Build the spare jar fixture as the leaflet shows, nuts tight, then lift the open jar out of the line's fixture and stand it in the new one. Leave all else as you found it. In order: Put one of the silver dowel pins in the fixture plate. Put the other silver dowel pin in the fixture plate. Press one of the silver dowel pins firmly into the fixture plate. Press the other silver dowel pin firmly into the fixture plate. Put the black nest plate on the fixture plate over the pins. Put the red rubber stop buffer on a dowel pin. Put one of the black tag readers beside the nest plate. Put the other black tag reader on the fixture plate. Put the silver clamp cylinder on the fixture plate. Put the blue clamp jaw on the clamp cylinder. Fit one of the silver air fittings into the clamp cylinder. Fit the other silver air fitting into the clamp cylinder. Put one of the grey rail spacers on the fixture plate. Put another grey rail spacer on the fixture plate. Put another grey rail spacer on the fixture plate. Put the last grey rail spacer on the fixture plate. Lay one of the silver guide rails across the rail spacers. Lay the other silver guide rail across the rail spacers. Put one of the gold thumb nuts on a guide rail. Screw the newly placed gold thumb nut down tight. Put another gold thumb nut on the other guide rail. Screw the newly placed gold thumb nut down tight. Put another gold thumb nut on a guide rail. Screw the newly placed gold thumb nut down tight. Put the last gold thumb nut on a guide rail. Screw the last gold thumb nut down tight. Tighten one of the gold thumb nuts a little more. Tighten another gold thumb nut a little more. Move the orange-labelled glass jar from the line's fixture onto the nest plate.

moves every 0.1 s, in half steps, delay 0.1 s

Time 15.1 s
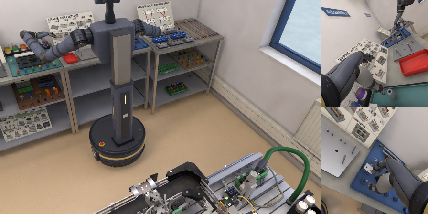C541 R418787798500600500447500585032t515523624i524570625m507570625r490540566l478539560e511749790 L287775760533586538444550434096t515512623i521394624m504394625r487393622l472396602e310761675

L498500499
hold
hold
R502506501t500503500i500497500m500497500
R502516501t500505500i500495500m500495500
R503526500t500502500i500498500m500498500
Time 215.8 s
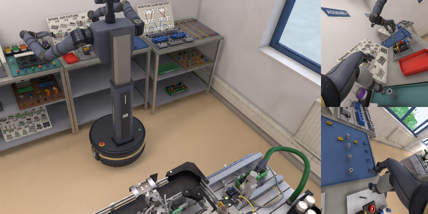C541 R396778811500600500600500492027t515525624i524567625m506568625r490540566l479539559e443703803 L287775759533586538444550434096t515512623i521394624m504394625r487393622l472396602e310760675

R514520553501494498500i500501500m500500501
R512526548t500498500r500500501l500500501
R512532543502498501500i500502500m500501500
R510536536t500499500
R506538528
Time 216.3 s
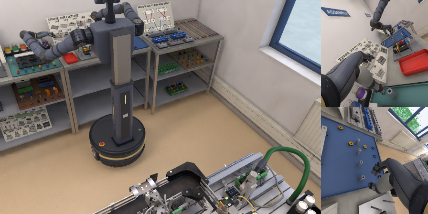C541 R399786824500600500600500495027t515526624i524568625m506568625r490540566l478539560e443708803 L287775760533586538444550434096t515512623i521394624m504394625r487393622l472396602e310760675

R503540515
R501536506
R500526500
R500514497
hold
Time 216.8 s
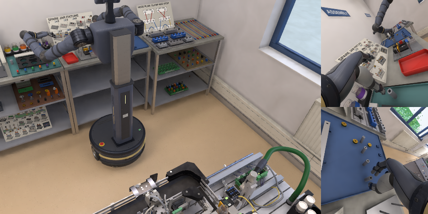C541 R400794826500600500600500495028t515525624i524568625m506568625r490540566l478539560e442713803 L287775760533586538444550434096t515512623i521394624m504394625r487393622l472396602e310760675

hold
hold
R502502501
R503506503
R506510502
R506512502
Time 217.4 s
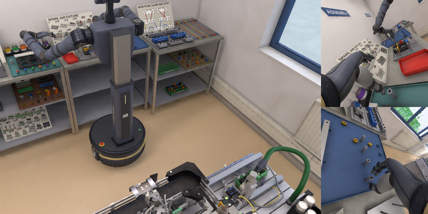C541 R400795826500600500600500495028t515525624i524568625m506568625r490540566l478539560e442714803 L287775760533586538444550434096t515512623i521394624m504394625r487393622l472396602e310760675

R504514501
R502512501
R500510500
R500510500
R501508498
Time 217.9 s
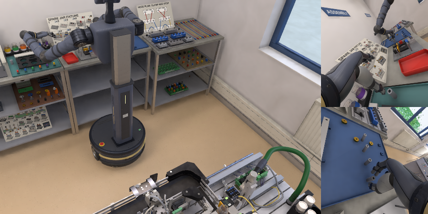C541 R401799826500600501600500495028t515525624i524568625m506568625r490540566l478539560e442716803 L287775760533586538444550434096t515512623i521394624m504394625r487393622l472396602e310760675

R501504498
R500502500
hold
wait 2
Rt500505500i500496500m500495500
hold
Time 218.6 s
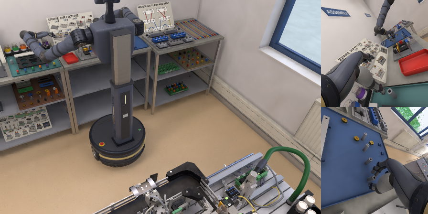C541 R401799826500600501600500495027t515526624i524568625m506567625r490540566l478539560e441717803 L287775760533586538444550434096t515512623i521394624m504394625r487393622l472396602e310760675

Rt500505500i500496500m500495500
Rt500504500i500496500m500495500
Rt500504500i500496500m500495500
Rt500504500i500496500m500495500
Rt500504500i500495500m500495500
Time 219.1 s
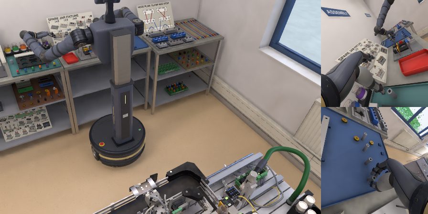C541 R401799826500600501600500495012t515533624i524561625m506559626r490540566l478539560e441717803 L287775760533586538444550434096t515512623i521394624m504394625r487393622l472396602e310760675

Rt500502500i500496500m500499500
Rt499499500i500495500
Ri500495500
Rt500505499i500499500m500497499l500500499
Rt501510497i499499499m500495498r500500498l501500498
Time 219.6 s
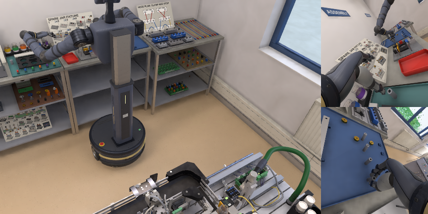C541 R401799826500600501600500495010t515532625i524556626m506558626r490540566l478539560e441716803 L287775760533586538444550434096t515512623i521394624m504394625r487393622l472396602e310760675

Rr500500497l501500497
Ri499497498m500495498
Rt500507498r500500497l501500497
Rr500500497
Rl500500498
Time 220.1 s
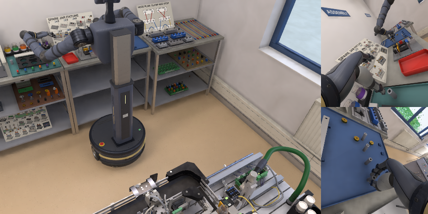C541 R401799826500600500600500495008t516535624i524557625m507558626r490540562l479539556e441717803 L287775760533586538444550434096t515512623i521394624m504394625r487393622l472396602e310760675

R500490500t500508498i499496499r500500497l500500498
R500476500l500500498
R501454498t500509498m499495498r500500497l500501498
R497432495r500501498l500501498e509454502
R490424490
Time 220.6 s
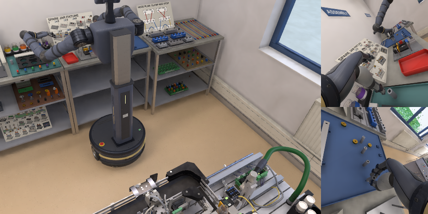C541 R401790826499600501600501495007t516535624i523557625m506557625r490540558l479540553e443710803 L287775760533586538444550434096t515512623i521394624m504394625r487393622l472396602e310761675

R485428483498502499500m500494498r499501499l500501499
R476438478t500509497i499495499r499501499l500501499
R464448474t500510497
R455458466i499495498r500501499l500501499
R446470456r500501499
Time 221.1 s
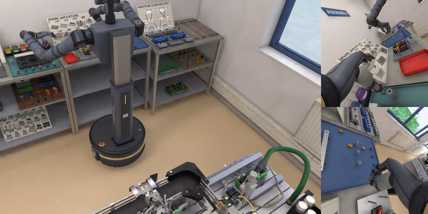C541 R393774819500600500600500494007t516535624i523557626m506557626r490542557l478541551e439702801 L287775760533586538444550434096t515512623i521394624m504394625r487393622l472396602e310761675

R438484450
R435494450
R434500452
R435502450
R435500450e443524459
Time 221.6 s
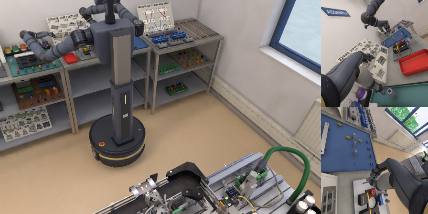C541 R375771806500600500600500494007t516535624i523557625m506557626r490542556l478542551e423705792 L287775760533586538444550434096t515512623i521394624m504394625r487393622l472396602e310761675

R435500450
R438502450
R438502450e439512435
R439500451e436506423
R458498466
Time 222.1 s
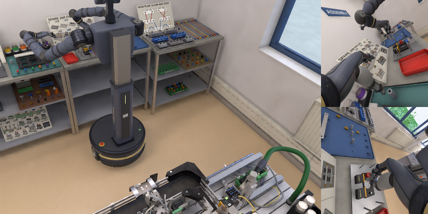C541 R357772792500600500600500494007t516535624i523557625m506557626r490542556l478542551e406710775 L287775760533586538444550434096t515512623i521394624m504394625r487393622l472396602e310761675

R483498486
hold
hold
hold
hold
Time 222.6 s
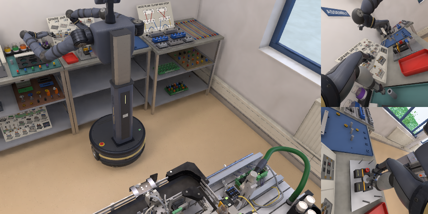C541 R355772790500600500600500494007t516535624i523557625m506557626r490542556l478542551e403710772 L287775760533586538444550434096t515512623i521394624m504394625r487393622l472396602e310761675

R498500499500494500500
R500500497500486500500
R500500497500480500500
R498500496500474500500e508496509
R497498495500470500500
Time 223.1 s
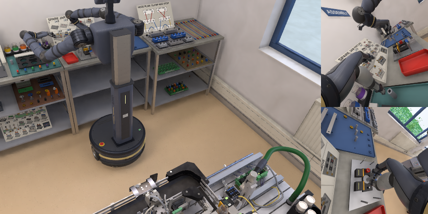C541 R354772789500600500600500509007t516535624i523557625m506557626r490542556l478542551e404709773 L287775760533586538444550434096t515512623i521394624m504394625r487393622l472396602e310761675

R495498496500470500500e511500512
R497500497502470501500
R497502497500470500500t499510497m500494497r500501499e512504514
R498498499500470500500e510508516 Le500502500
R500500497500470500500e515508517
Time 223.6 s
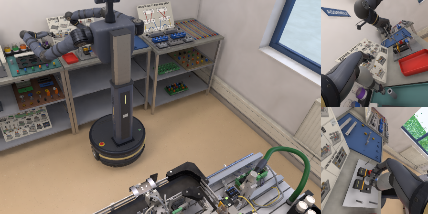C541 R353771788500600500593500537007t515535624i523557625m506557626r490543556l478542551e407709777 L287775760533586538444550434096t515512623i521394624m504394625r487393622l472396602e310760675

R498500496500470500500e513508516
R495500496500470500500e513506513
R497502495500470500500e508508512
R495500496500470500500
R494500495502470501500
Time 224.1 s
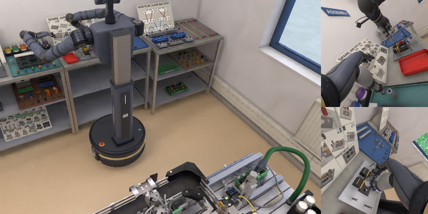C541 R352772787500600500578500563007t515535624i523557625m506557626r490543556l478542551e410711780 L287775760533586538444550434096t515512623i521394624m504394625r487393622l472396602e310760675

R492500491502470501500
R489498491500470500500e503504505
R489500491500470500500e508514509
R490500490500470500500
R490500490500470500500
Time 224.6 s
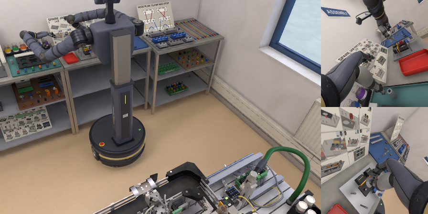C541 R349772785500600500556500583007t515535624i523557625m506557626r490543556l478542551e412711782 L287775760533586538444550434096t515512623i521394624m504394625r487393622l472396602e310761675

R490500490500470500500
R489498488500470500500e505506507
R488500490500470500500e508516509
R489502491500470500500
R491502492500470500500
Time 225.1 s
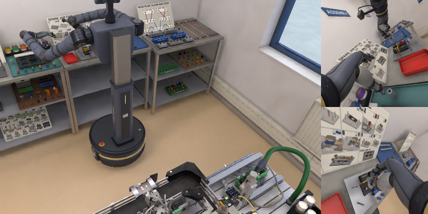C541 R346772782500600500530500595007t515535624i523557625m506557626r490543556l478542551e413712784 L287775760533586538444550434096t515512623i521394624m504394625r487393622l472396602e310760675

R489500491500472500500e510510510
R489500491499470502500e511518512
R489500491499470502500
R489498494502470501500
R489500491502470501500e510510510
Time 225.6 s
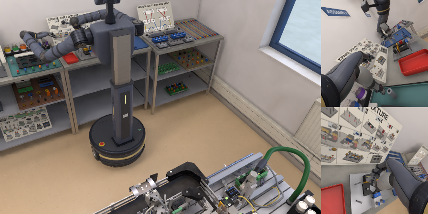C541 R342772780499600500502500600007t515535624i523557625m506557626r490543556l478542551e416713787 L287775760533586538444550434096t515512623i521394624m504394625r487393622l472396602e310761675

R489508488500470500500e511528509 Le500500500
R489516488500472500500
R489520491500474500500
R491520492500478500500e506522505
R492516494499484502500e507530503 Le500496500
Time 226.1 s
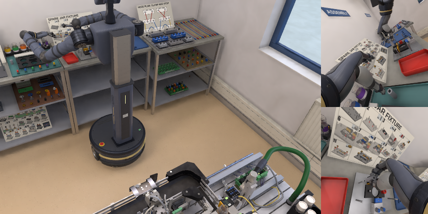C541 R339776777500600500476500597007t515535624i523557625m506557626r490543556l478542551e418718788 L287775760533586538444550434096t515512623i521394624m504394625r487393622l472396602e310762675

R495512496499490502500
R500506500e506512502
R503504500500498500500
hold
hold
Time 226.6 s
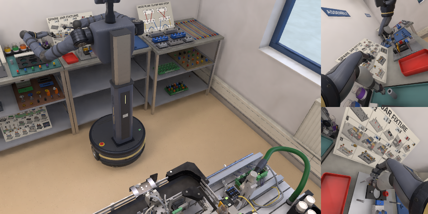C541 R339778776499600500471500596007t515535624i523557625m506557626r490543556l478542551e419722789 L287775760533586538444550434096t515512623i521394624m504394625r487393622l472396602e310760675

R500502500498500499500
R498504499498500496500
R498504499
R499502502
R500502500498500499500
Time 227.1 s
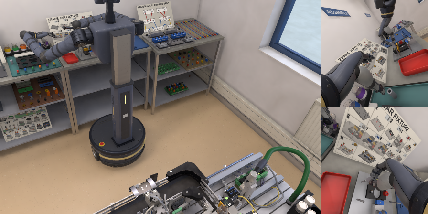C541 R339778776501600499471502596007t515535624i523557625m506557626r490543556l478542551e418722788 L287775760533586538444550434096t515512623i521394624m504394625r487393622l472396602e310760675

hold
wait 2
R500500500
R500504500
R500506500
R500506500
